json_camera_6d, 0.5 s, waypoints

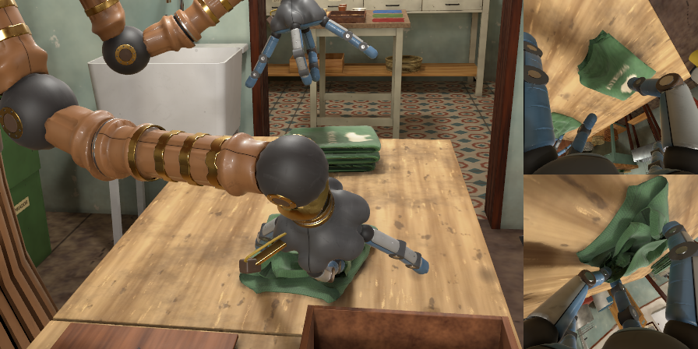R 113 120 981, 28 44 85, 23 -90 38, 0, tips 0 -11 182, 121 0 174, 0 8 183, -121 0 175. L 112 -225 1502, 23 96 14, 24 -20 95, 89, tips 0 54 179, 144 0 159, 0 -54 179, -146 0 158. Camera 500, -3 -94 -34
{"right": {"position": [0.113, 0.120, 0.981], "rotation": [-0.932, -0.090, 0.352, 0.231, -0.895, 0.381], "gripper": 0.000, "thumb": [0.000, -0.011, 0.182], "index": [0.121, 0.000, 0.174], "middle": [0.000, 0.008, 0.183], "ring": [-0.121, 0.000, 0.175]}, "left": {"position": [0.112, -0.225, 1.502], "rotation": [-0.942, 0.184, 0.279, 0.242, -0.200, 0.949], "gripper": 0.089, "thumb": [0.000, 0.054, 0.179], "index": [0.144, 0.000, 0.159], "middle": [0.000, -0.054, 0.179], "ring": [-0.146, 0.000, 0.158]}}

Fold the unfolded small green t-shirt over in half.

{"right": {"position": [0.112, 0.115, 0.974], "rotation": [-0.932, -0.091, 0.352, 0.231, -0.895, 0.382], "gripper": 0.009, "thumb": [0.000, -0.016, 0.177], "index": [0.146, 0.000, 0.158], "middle": [-0.001, 0.017, 0.176], "ring": [-0.146, 0.000, 0.158]}, "left": {"position": [0.112, -0.225, 1.502], "rotation": [-0.942, 0.185, 0.279, 0.242, -0.198, 0.950], "gripper": 0.089, "thumb": [0.000, 0.054, 0.179], "index": [0.147, 0.000, 0.157], "middle": [0.000, -0.055, 0.178], "ring": [-0.146, 0.000, 0.157]}}
